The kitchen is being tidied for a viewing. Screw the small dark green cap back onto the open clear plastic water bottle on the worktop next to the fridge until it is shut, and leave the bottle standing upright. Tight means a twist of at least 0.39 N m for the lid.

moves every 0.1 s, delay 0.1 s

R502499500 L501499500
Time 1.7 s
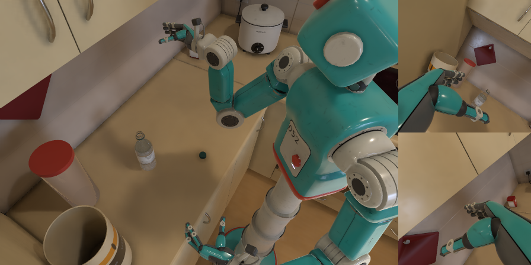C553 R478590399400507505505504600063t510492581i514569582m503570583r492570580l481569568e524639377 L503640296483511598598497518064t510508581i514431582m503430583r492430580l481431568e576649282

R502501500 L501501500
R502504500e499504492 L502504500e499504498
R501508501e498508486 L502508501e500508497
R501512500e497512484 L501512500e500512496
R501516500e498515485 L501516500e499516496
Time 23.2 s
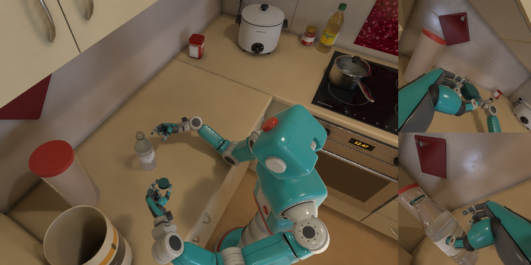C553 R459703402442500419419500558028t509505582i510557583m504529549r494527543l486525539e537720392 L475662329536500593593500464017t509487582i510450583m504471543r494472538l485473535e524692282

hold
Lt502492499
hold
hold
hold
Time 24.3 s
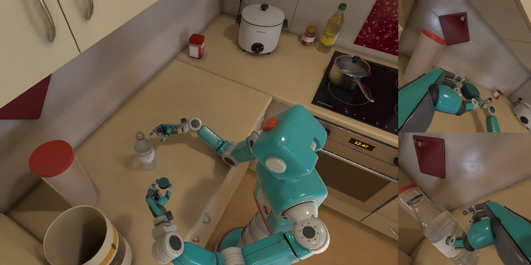C553 R459703401441500419419500559028t509505582i510557583m504529549r494527543l486525539e537720391 L475662329536500593593500464017t510487582i510450583m504471543r494472538l485473535e524692282

Rt500484498i502518495m499514521r499503516l500500508
Rt500476492i503525490m498540526r498525531l498510524
Rt499478489i504522489m499555515r497552526l495537527
Rt499485489m500543502r498554511l492554510
Rm500522495r500536496l493547493
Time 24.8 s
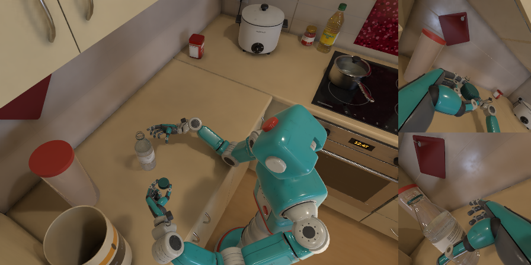C553 R459703401441500419419500559063t509478573i514585572m502579575r491570577l481557569e537720391 L475662329536500593593500464017t509487582i510450583m504471543r494472538l485473535e524692282

Rt501497497i500502498m500509496r501514494l499524487 Lt502492499
Rr501508495l501508493
R498500494l501504496
R488502482
R481504473
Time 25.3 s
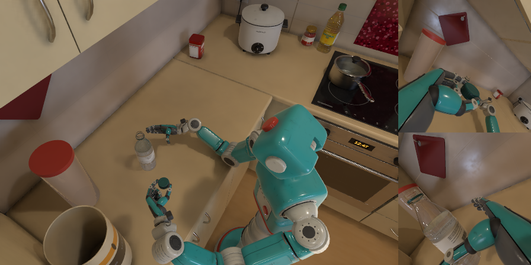C553 R456704398441500419419500559063t510475570i514587570m502588571r492588568l479583555e536720390 L475662329536500593593500464017t510487582i510450583m504471543r494472538l485473535e524692282

R481504472 L502499499
R484503477
R489501483
R494500489
R498500494
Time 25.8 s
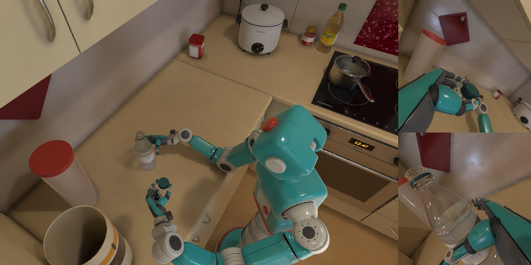C553 R448706388441500419419500559063t510475570i514587570m502588571r492588568l479583555e531720385 L475662329536500593593500464017t510487582i510450583m504471543r494472538l485473535e524692282

Lt499492499
hold
hold
Rt500504504i500495504m500495504r500495504l502496505
hold
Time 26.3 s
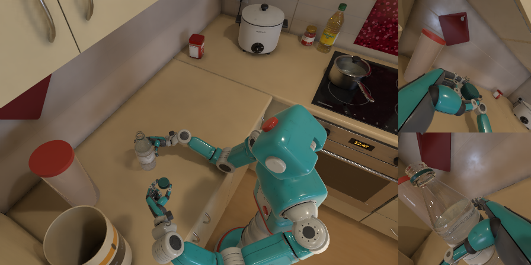C553 R448706388441500419419500559063t510475570i514587570m502588571r492588568l479583555e531720384 L475662329536500593593500464017t509487582i510450583m504471543r494472538l485473535e524692282

Rm500495504r500495504l502496505 Lt501492498
Rt500502501i500496503m500495503r500495504l501495504
Rt500502501i500496503m500495503r500495503l500496504
Rt500502501i500496503m500495503r500495503l500496504
Rt500503502i500495503m500495503r500495503l500495504
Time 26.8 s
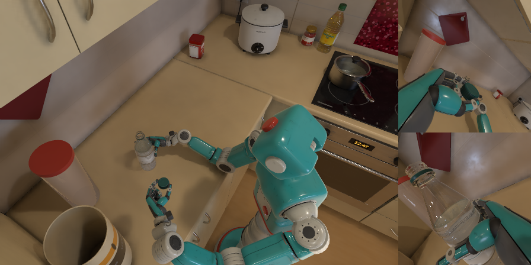C553 R448706388441500419419500559063t510480574i514580576m503579577r492579575l481575563e531720384 L475662329536500593593500464017t509487582i510450583m504471543r494472538l485473535e524692282

Rt500504503i500495503m500495503r500496503
Rt500504503i500495503m500495503r500496503l500493504
Rt500504502i500496503m500495503r500495503
Rt500504502i500496503m500495502r500494502l500497502
Rt500504502i500494503m500495501r500494502l500503498 Lt502492499
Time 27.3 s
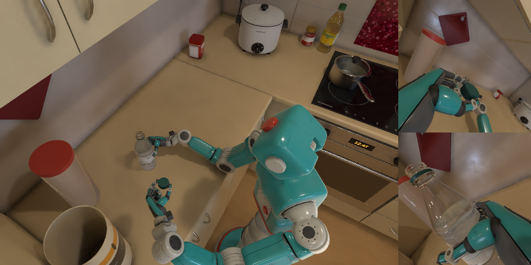C553 R448706388441500419419500559063t510486578i514574580m503572582r492573579l481568568e531720384 L475662329536500593593500464017t509487582i510450583m504471543r494472538l485473535e524692282

Rt500504502i500498501m500495501r500495501
Rt500505502m500494500r500494500l500503498
R502499499t500505502m500495500
Rt500504502m500501500r500501500
Rt500514503i500490503m500496501r500497501
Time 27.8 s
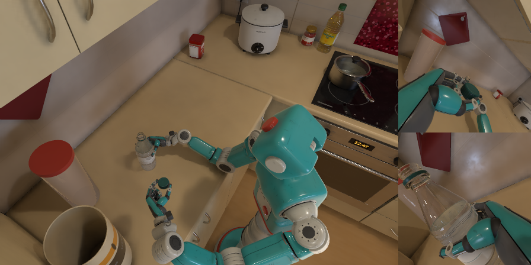C553 R448706388441500419419500559063t510491580i514572581m503566582r492566580l481571566e531720384 L475662329536500593593500464017t511487582i510450583m504471543r494472538l485473535e524692282

Rt501536500i500479504m500489500r500494501l500498501
Rt503552489i499468502m500481498r500491501
Rt503552487i499469501m500481498r500490501l500498501
Rt504554486i499467498m501477496r500489501
Rr501489501
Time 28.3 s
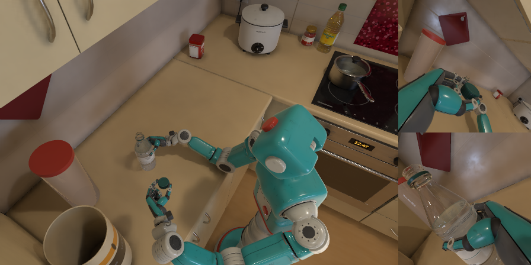C553 R448706388441500419419500559058t510498582i513566583m502565583r491566580l481569567e531720384 L475662329536500593593500464017t511487582i510450583m504471543r494472538l485473535e524692282

Ri500469498 Lt499492499
Ri500472498m500479497
hold
R502498499
R503490497
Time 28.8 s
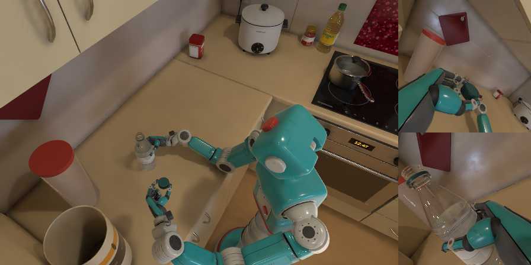C553 R448706388441500419419500559058t510496582i513564583m502564583r492565581l481569567e531720384 L475662329536500593593500464017t509487582i510450583m504471543r494472538l485473535e524692282

R504479494500499500500
R510478481500498500500 Lt501492498
R518485466500497500500e511507491
R523492456500495500500e519509495
R524496453500494501500e520508501
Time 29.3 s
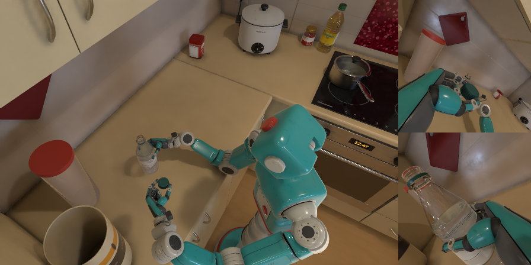C553 R454699375445500417417500555058t509496582i513564583m502564583r491565581l481569567e536722382 L475662329536500593593500464017t509487582i510450583m504471543r494472538l485473535e524692282

R524499452500493501500e519506502
R524499452500493500500e516504501
R524499452500493500500e512503499
R524499453500493500500t504554486i501473499e509503497
R524499453500493500500e507503494
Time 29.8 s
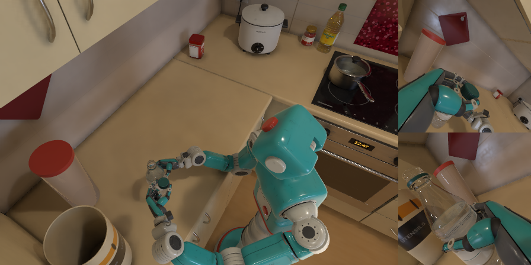C553 R466699351455500411411500545058t509496582i513564583m502564583r492565581l481569567e545725381 L475662329536500593593500464017t509487582i510450583m504471543r494472538l485473535e524692282

R524499454500493500500e505503491
R521500459500495500500e504502491
R517503466500496500500e503502492
R512508478e502501498
R507512490e502500505 Lt502493499
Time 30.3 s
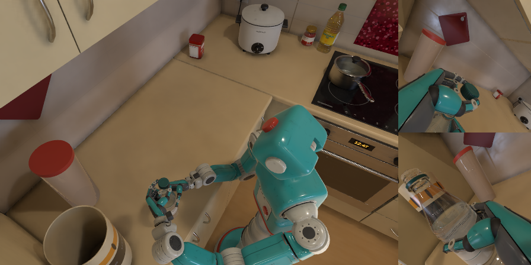C553 R475700332462500407407500538058t508496582i513564583m502564583r492565581l481569567e548726378 L475662329536500593593500464017t509487582i510450583m504471543r494472538l485473535e524692282

R503513497e501499507
R502512500e500499506
R501507500
hold
hold
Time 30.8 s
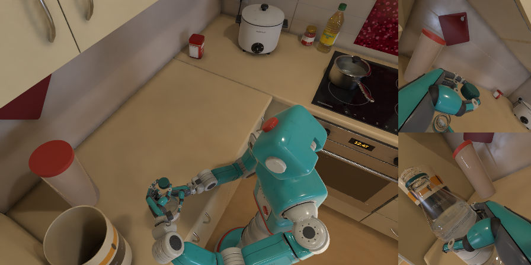C553 R475705331462500407407500538058t509496582i514564583m502564583r492565581l481569567e549726380 L475662329536500593593500464017t511487582i510450583m504471543r494472538l485473535e524692282

R501500500499500500500t505553487i499474499m501478497r499490501 L502502499500493500500e505504492
R501500501 L503504499500485500500
R501500501498500500500 L504506500500479500500t499492499e514514482
R501500501498500500500 L504508501500476500500
R501500502498500499500 L505510501500475500500
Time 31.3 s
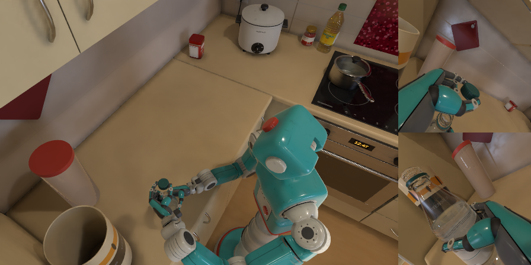C553 R475706332462498407407501538058t510496582i514564583m503564583r492565581l481569567e549726381 L475664330514500599599499486017t510487582i510450583m504471543r494472538l485473535e528695277

R501500502498500499500 L505510501500476501500
L505511502500476501500
L504511502500476500500
L503511502501475500500
L502511501500474500500e507520524
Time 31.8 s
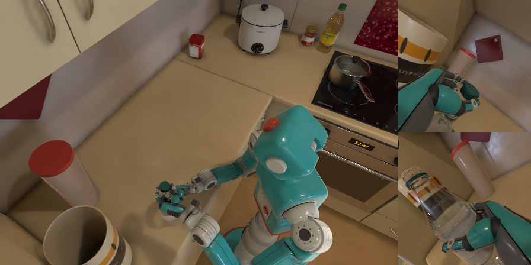C553 R475706332462496407407502538058t510496582i514564583m503564583r492565581l481569567e550726381 L476671331466500594594500534017t509487582i510450583m504471543r494472538l485473535e535707280

L503511501500474500500e506514519
R501499499 L503511501500475500500e504510517
L503510501500475501500e501507517
L503509501500475501500e498503517
L503506501500477500500e498502519
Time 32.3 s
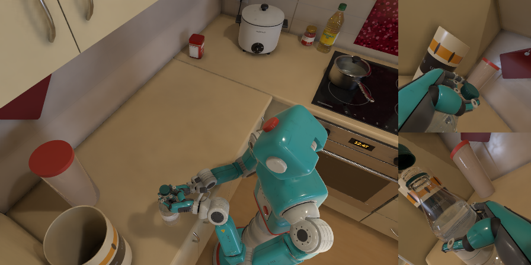C553 R475706332462496407407502538058t510496582i514564583m503564583r492565581l481569567e549726381 L475677331429500570570500571017t509487582i510450583m504471543r494472538l485473535e537712289

L503504501500481500500e499502521
L503502501500488500500
Lt502492499
hold
hold
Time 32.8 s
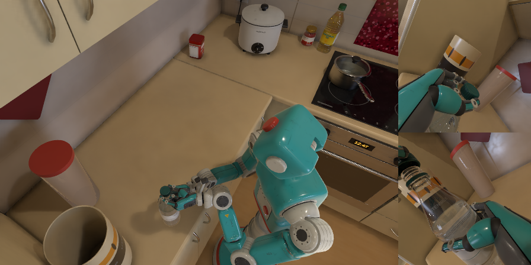C553 R475706332462496407407502538058t510496582i514564583m503564583r491565581l481569567e549726381 L476678331417500556556500583017t510487582i510450583m504471543r494472538l485473535e537713295

hold
L501499499
L500499499t499493498
hold
hold
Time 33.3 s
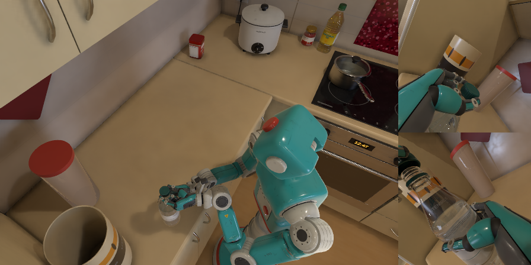C553 R475706332462496407407502538058t510496582i514564583m503564583r491565581l481569567e549726381 L475678331417500556556500583017t510487582i510450583m504471543r494472538l485473535e537713295

hold
L503500498
L503502498
hold
Rt504552488i499475499m500478498r501490501
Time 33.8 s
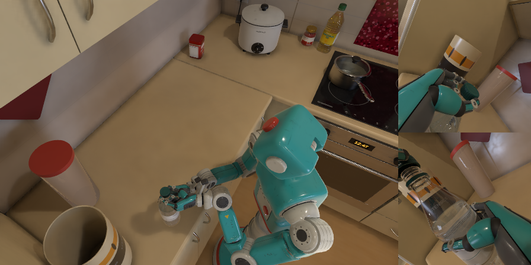C553 R475706332462496407407502538058t510496582i514564583m503564583r491565581l481569567e549726381 L476678331417500556556500583017t509487582i510450583m504471543r494472538l485473535e537713295

hold
Lt501492499
hold
L502501499
L502503499
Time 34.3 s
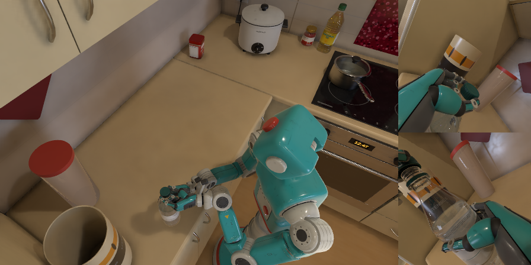C553 R475706332462496407407502538058t510496582i513564583m502564583r492565581l481569567e549726381 L476679331417500556556500583017t510487582i510450583m504471543r494472538l485473535e538714295

L502504499
L501504499
L501503499
L502503499
L502502499
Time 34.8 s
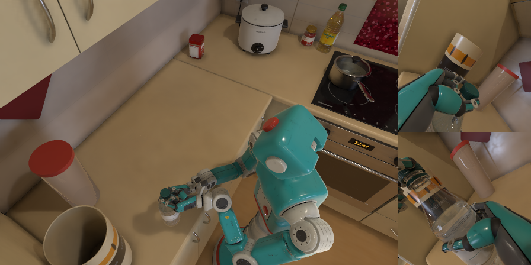C553 R475706332462496407407502538058t509496582i513564583m502564583r492565581l481569567e549726381 L476681331417500556556500583017t510487582i510450583m504471543r494472538l485473535e539715294

hold
Lt500491498i501509498
Lt500489498i501511498
Lt500487497i501512497m500500499r500500499
R501499499500499500500 L501500499500501500500t500485496i501515497l500499499
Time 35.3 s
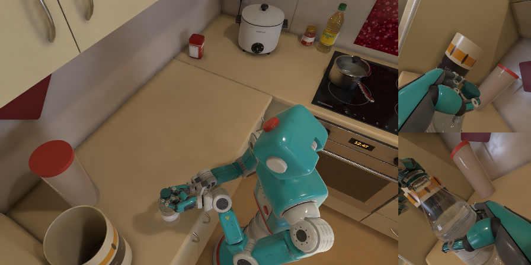C553 R475706332462496407407502538058t509496582i513564583m502564583r492565581l481569567e549726381 L476681331417500556556500583017t511487582i510450583m504471543r494472538l485473535e539715294

R501499499500492500500 L501500499500508500500t500483495i501516496r500499499
R500499499499485500500 L500500498500516500500
R499499499499479500500 L499501497500524500500i502516496m500500499e501492465
R499499498500476500500 L499501497500528500500
R498499498501478500500 L499500497500527500500
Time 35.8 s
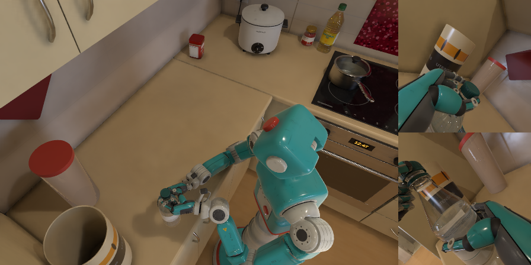C553 R475706332485495401401502515058t510496582i513564583m502564583r492565581l481569567e541720394 L475681331434500575575500566015t511486582i510450583m504471542r494471537l485472534e539714286

R498499499500481500500 L499500497500525500500t499485496
R498499500500483500500 L499500498500524500500
R498499501500482500500 L499501499500526500500
R498499501500480500500 L500501499500528500500
R499499500501480500500i500477500r500492500 L500500498500525500500
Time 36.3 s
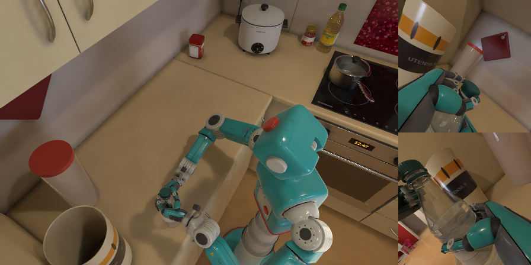C553 R474706332519495402402501481058t510495582i513563583m502563584r492564581l481569567e520694408 L475681331474501597597501526015t512485582i511449583m504471541r494471537l485472534e538703269

R499500498501482500500 L499500498501520499500t497487496i501518495
R500500498501484500500 L498499498501516500500e484433495
R501499497501485500500 L497499496500516500500e485445507
R500499497501481500500 L498500498500522500500e484458519
R500499497500477500500 L499500500499527500500t499484496i502516496
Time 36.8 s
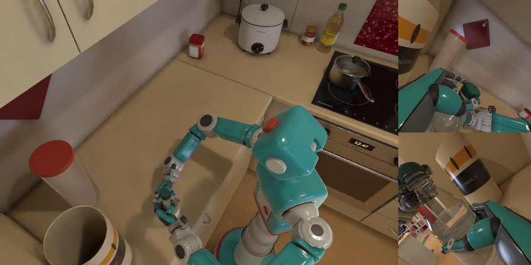C553 R474706333550496414414502450058t509495582i513563583m502563584r491563581l481569567e510686400 L474681330514499599599500486016t511487582i510451582m504471541r494471537l485472534e530670264

R500500496501477500500 L499500500499526500500
R501499496501480500500 L500500500499522500500
R503499497501488500500 L502500500500514500500
R504499498500495500500
hold
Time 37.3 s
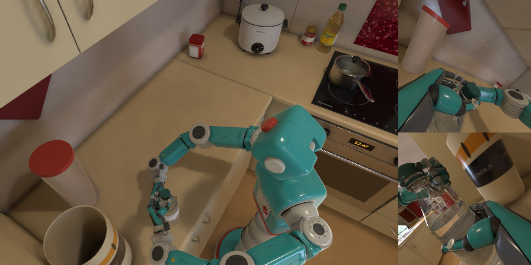C553 R473706332571496430430502429058t509495582i513563583m502563584r492564581l481569567e505686390 L474682330544500590590500456016t511487582i511451582m504471541r494471537l485472534e524667274

hold
hold
Lt500490498i501508499
Lt500499500i500501500
Lt500502500i500498500
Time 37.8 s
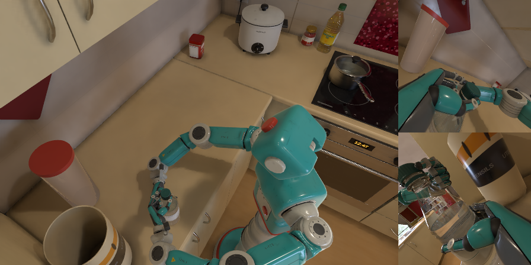C553 R473706332572496430430502428058t509495582i513563583m502563584r492564581l481569567e505686389 L474682330544500590590500456017t511487582i511451583m504471541r494471537l485472534e524667275

Lt500504500i500496500
Lt499510500i500491500m500500502r500500501l500500501
Lt499516499i499486500m500500504r500501502l500501502
R503499499 Lt499512500r500502504l501502504
Lm500500504r500501503l500501502
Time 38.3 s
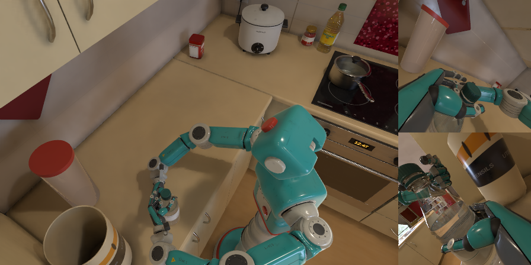C553 R473706332572496430430502428058t509495582i513563583m502563584r492564581l481569567e505686389 L474682330544500590590500456039t510502582i510437583m504471545r494472539l485473536e524667275

Lt500501500m500500504r500500501l501501502
Lr500500501l500501502
Lr500501503
Lr500501502l500500501
R503499499500503500500 L503499499500497500500r500500502l500500501
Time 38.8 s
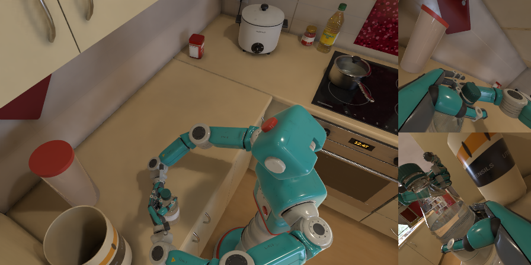C553 R473706332572496430430502428058t509495582i513563583m502563584r492564581l481569567e505686389 L474682330544500590590500456040t510503582i510435583m504471548r494473542l486475539e524667275

R504499500500509500500 L504499499500489500500
R505499501501515500500t503553488i500477499r500491501 L505499499500480500500
R505499501501520500500 L506499499501473500500
R504499501500521500500 L506499499501473500500
R504499501500517499500 L505499500499479500500
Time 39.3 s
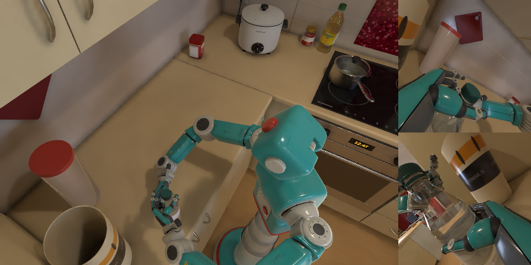C553 R474706332554496416416502446058t509495582i513563583m502563584r491564581l481569567e509686398 L474681330514499599599500486040t510503582i510435583m504471549r494473544l486475539e529668266

R503499501500513499500 L505500502499484500500
R503499500500511500500 L505500504499487500500
R503499500500511500500 L505500501499487500500
R503499500500513500500 L505499501500483500500
R504499499500519500500 L504499502500474501500m500501501
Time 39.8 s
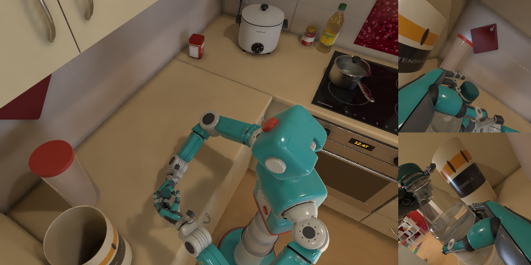C553 R474706332530496405405502470058t508495582i513563583m502563584r491564581l481569567e516689406 L476682331483501599599500517041t510503582i510435583m504471548r494473544l486475539e537697265

R505499498500523500500 L503498501501468501500
R507499497500520500500 L503497500501470500500m500501501
R507499497500516500500 L503498501501476500500e501517532
R505499498500515500500 L502498502501479500500e497507524
R503499499500518500500 L501498503501477501500e493502523
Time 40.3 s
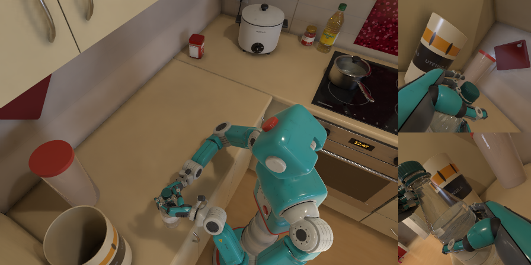C553 R475705332500496400400502500058t508495582i513563583m502563584r491564581l481569567e528706406 L475682331443501582582500557040t510503582i510435583m504472549r494473544l486475539e541713281

R503500500500522500500 L502498504500472501500e491501530
R503500501500524499500 L503497505500472501500e493501534
R503500500499521499500t505553488r500492500 L503497505501476501500e493498530
R502500499499514500500 L502498503500484501500e494496517
R501500498500506500500
